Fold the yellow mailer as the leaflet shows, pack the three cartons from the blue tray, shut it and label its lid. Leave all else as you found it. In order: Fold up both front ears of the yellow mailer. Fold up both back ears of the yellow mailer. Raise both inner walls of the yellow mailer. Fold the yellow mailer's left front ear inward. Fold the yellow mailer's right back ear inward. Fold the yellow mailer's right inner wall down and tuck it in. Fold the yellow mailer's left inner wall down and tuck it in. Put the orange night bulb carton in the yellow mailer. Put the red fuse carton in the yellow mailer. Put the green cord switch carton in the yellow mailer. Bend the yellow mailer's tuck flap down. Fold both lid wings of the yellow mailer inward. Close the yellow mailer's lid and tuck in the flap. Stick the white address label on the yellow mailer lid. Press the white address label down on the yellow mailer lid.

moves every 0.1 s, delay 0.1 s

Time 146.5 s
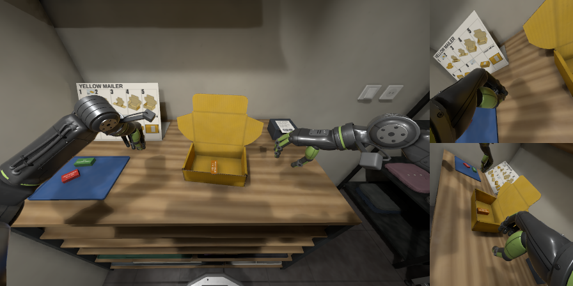C540 R555584331479597515422474557040t515519624i521573626m504574626r488575622l472576609e631560253 L434592351500600500520500402000t513454622i522450625m504450625r487449622l473447609e382576280 E500540

L557500505500511500500t505480491
L556501505500510500500t505484493i499513495e533501528
L554503504500510499500t504486493i496510495m502505497e532500524
L552504504500511499500t503489495i496508496
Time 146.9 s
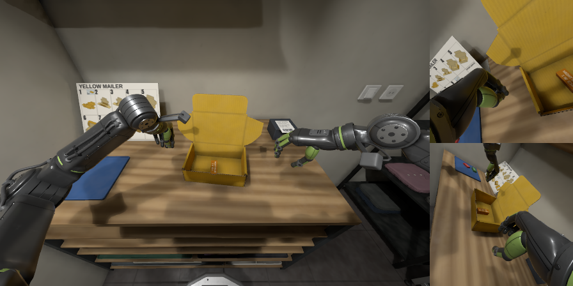C540 R555585330479597515422474557040t515519624i521573626m504574626r488575622l472576609e631560253 L462593353500600500502500400000t514451622i523451625m503450625r487449622l473447609e400577297 E500540

L550506504500510500500i497509496
L547509504501509500500t505483491i498514494m500507496
L538517503501506499500
L527526501
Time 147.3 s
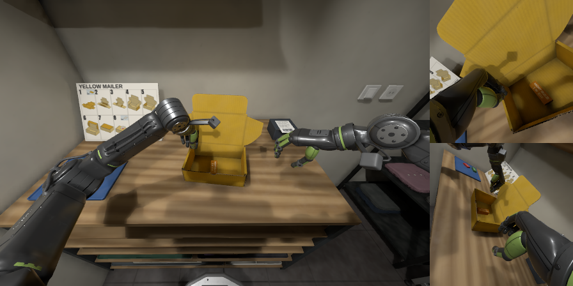C540 R555585330479597515422474557040t515519624i521573626m504574626r488575622l472576609e630560253 L483598355499600500488500401000t512451621i519449626m503449625r487449622l473447609e414580304 E500540

L515533500t506483492
L506536499
L501535499
L500533499e497513493
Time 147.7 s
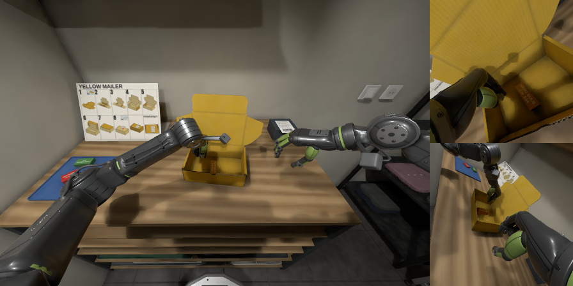C540 R555585330479597515422474557040t515519624i521573626m504574626r488575622l472576609e630560253 L488611355500600500488500401000t511451621i518449625m503449625r487449622l473447609e417586303 E500540

L499529499i502514494
L499525499
L499516499t506484492
L499506499t505484492
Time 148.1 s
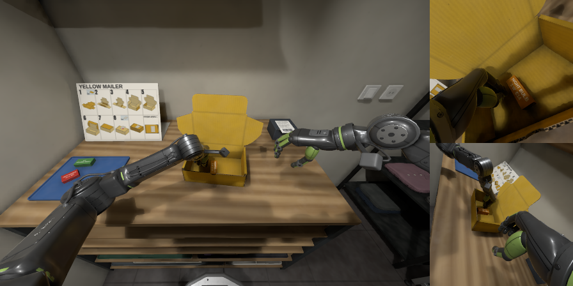C540 R555585330479597515422474557040t515519624i521573626m504574626r488575622l472576609e630560253 L488624355500600500488500401000t513450621i523451625m503449625r487449622l473447609e415592300 E500540

L499500499
hold
L499499499
L499480499t504492496i497505497m501501499r500495501l499495501
L498454499t502515503i499489502m500485502r499483502l497483502
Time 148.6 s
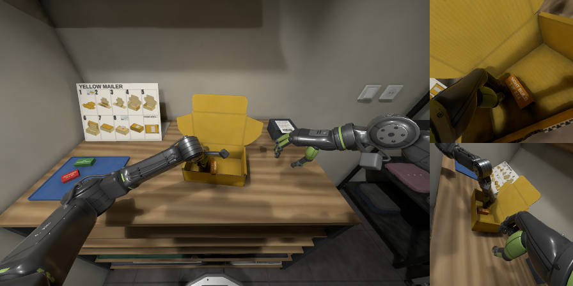C540 R555585330479597515422474557040t515519624i521573626m504574626r488575622l472576609e630560253 L488624355500600500488500401000t513450621i523451625m503449625r487449622l473447609e416591300 E500540

L492441499t503531504i501469502m500474501r500474501l498473501
L484443498t503538504i502467501m500473501r500473499l501474499
L467457496t500530501i499478499m501484499e479477499
L449474494t499516499i498490498m501489499r500490499l502491498e461485486
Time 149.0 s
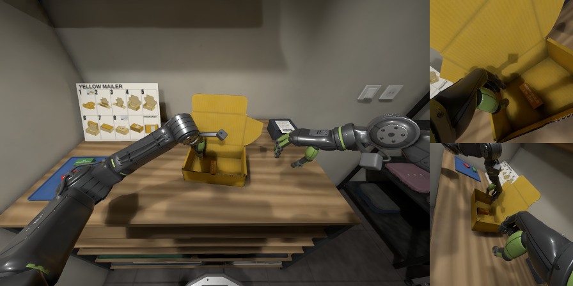C540 R555585330479597515422474557040t515519624i521573626m504574626r488575622l472576609e630560253 L484603355500600500488500401036t516476625i523425627m503426626r487424623l471421611e414583303 E500540

L438486493500496500500l501495499
L436492493500491500500
L437495493499488500500l500499500
L438497493499487500500
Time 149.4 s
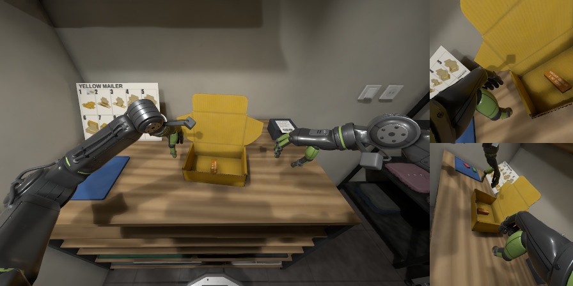C540 R555584330479597515422474557040t515519624i521573626m504574626r488575622l472576609e631560253 L460595353500600501495501400062t515492624i521415625m504415625r487414622l473412609e397579294 E500540

L438497493500487500500
L437498492500488500500
L437499492500488501500e470490463
L438499493500487501500e474486465
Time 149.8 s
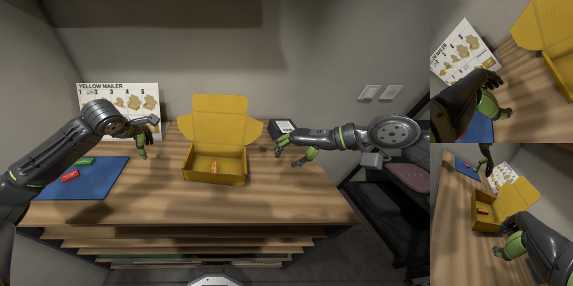C540 R555584330479597515422474557040t515519624i521573626m504574626r488575622l472576609e631560253 L428594350500600500517500401063t515492624i521415625m504415625r487414622l472412609e379575275 E500540

L437500493500487500500e478488465
L437500493500488500500e481489465
L438500493500488500500
L438501492500487500500
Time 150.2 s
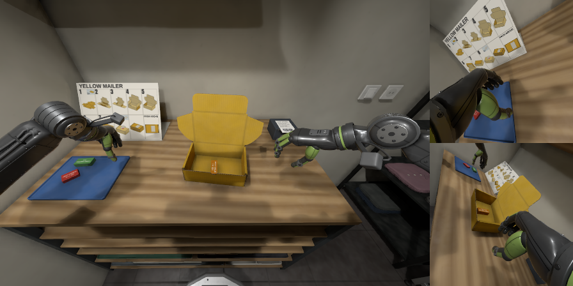C540 R555584331479597515422474557040t515519624i521573626m504574626r488575622l472576609e631560253 L404594347500600500533500406063t515492624i521415625m504415625r487414622l472412609e372571263 E500540

L438502492500487501500
L438503493500487501500
L438506494500487500500
L439509495500487500500
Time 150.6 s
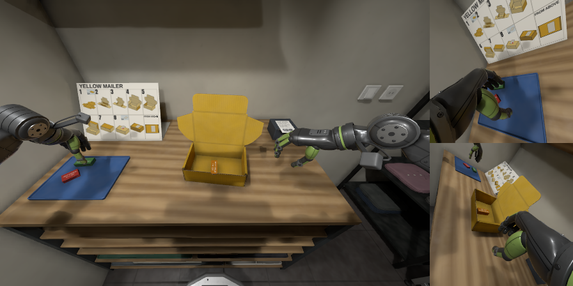C540 R555584331479597515422474557040t515519624i521573626m504574626r488575622l472576609e631560254 L376596345500600500551500414063t515492624i521415625m504415625r487414622l472412609e367566252 E500540

L446520496500488501500
L454533498501488501500
L471528500501491501500
L490511500
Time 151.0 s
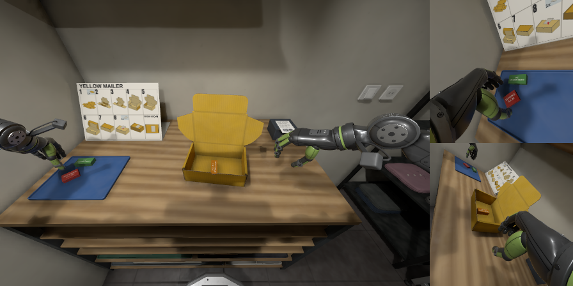C540 R555584331479597515422474557040t515519624i521573626m504574626r488575622l472576609e631560254 L350607343501600500568499426063t515492624i521415625m504415625r487414622l472412609e367566248 E500540

L500501500
hold
hold
L501508500
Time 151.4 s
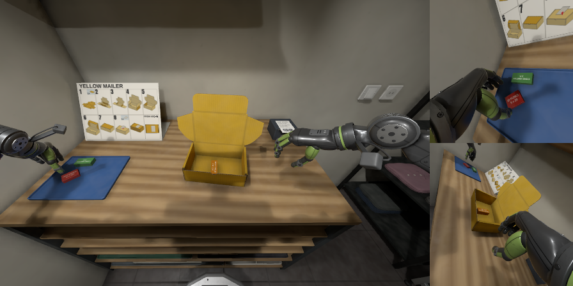C540 R555584331479597515422474557040t515519624i521573626m504574626r488575622l472576609e631560253 L349609343500600500569500427063t515492624i521415625m504415625r487414622l472412609e367566248 E500540

L501520500
L500526500
L500526500
L501524499
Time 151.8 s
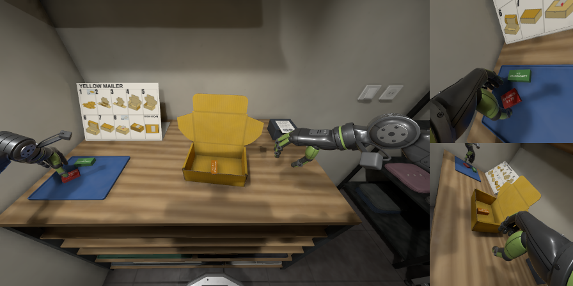C540 R555584331479597515422474557040t515519624i521573626m504574626r488575622l472576609e631560253 L349618343500600500569500427063t515492624i521415625m504415625r487414622l472412609e367568248 E500540

L501520499
L500512500
hold
L501503499
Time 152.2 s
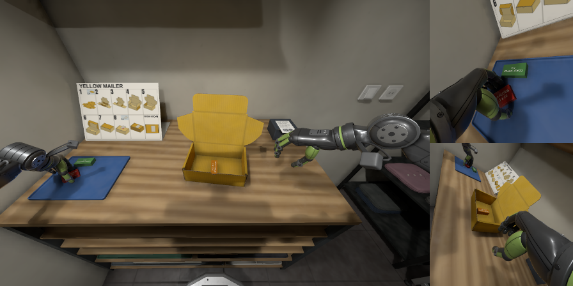C540 R555584331479597515422474557040t515519624i521573626m504574626r488575622l472576609e631560254 L349624344500600500569500427063t515493624i521415625m504415625r487414622l472412609e367569248 E500540

Lm500499500
Lt501496500i500503500m500502500r500502500l500502500
L501501499t501494500i500506500m500505500r500505500l500505500
L501499499
L500499500t500494500i500505500m500505500r500505500l500504500
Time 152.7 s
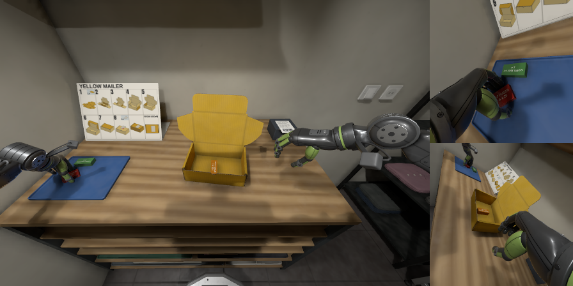C540 R555584331479597515422474557040t515519624i521573626m504574626r488575622l472576609e631560254 L349624343500600500569500427055t515489624i521419625m504418625r487418622l473416609e367569248 E500540

Lt500495500i500505500m500505500r500505500l500504500
Li500505500m500505500r500505500l500504500
Lt500496500i500505500m500505500r500506500l500504500
Lt500496500i500505500m500505500r500506500l500504500
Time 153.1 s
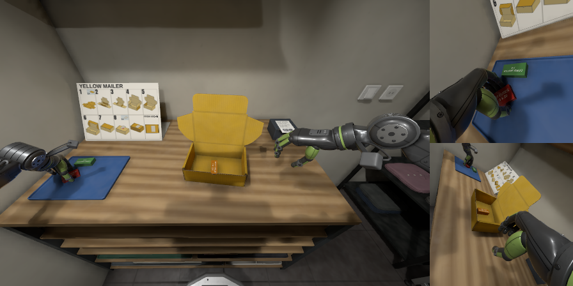C540 R555584331479597515422474557040t515519624i521573626m504574626r488575622l472576609e631560254 L349624343500600500569500427046t515485624i521425625m504424625r487424622l473421609e367569248 E500540

Lt500496500i500505500m500505500r500506500l500504500
Lt500496500i500505500m500505500r500506500l500504500
Lt500496500i500505500m500505500r500506500l500505500
Lt500500501i500505500m500505500r500506500l500505500
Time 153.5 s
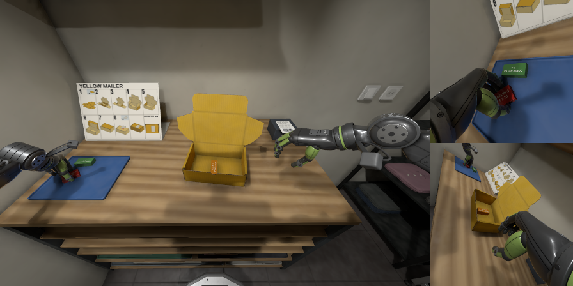C540 R555584331479597515422474557040t515519624i521573626m504574626r488575622l472576609e631560254 L349624343500600500569500427038t515483624i521430625m504430625r487430622l472426609e367569248 E500540

L500492499t500498500i500501500m499500500r500502499l500507500
L501481499t501487498i500505499m500501499r501503499
L501466500t501475494i500508497m500504498
L501456499t501472493i499512496m501506498
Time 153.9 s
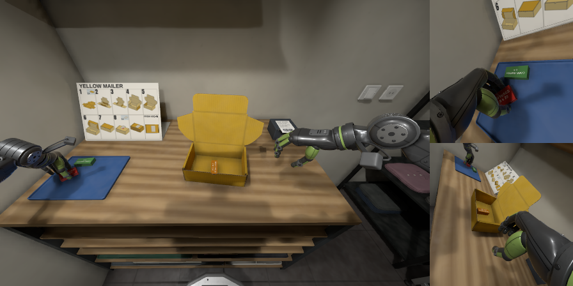C540 R555584331479597515422474557040t515519624i521573626m504574626r488575622l472576609e631560253 L349619343500600500569500427036t516482624i521431626m504431625r487433622l472433609e367568248 E500540

L500465499i499513496r500504499
L500485499t501474493i499516496m500508498l500502500
hold
Lt500474493
